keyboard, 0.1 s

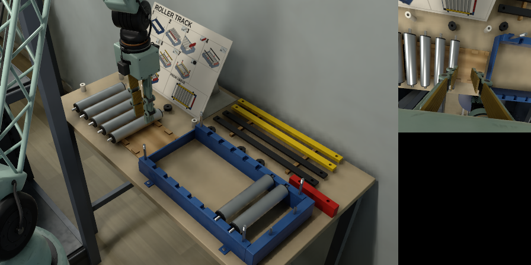R -177 881 1127, 2 100 -2, 68 -2 -73, 43. Camera 990, 0 65 76, 100 0 0

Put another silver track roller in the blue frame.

> a9 f6 w8
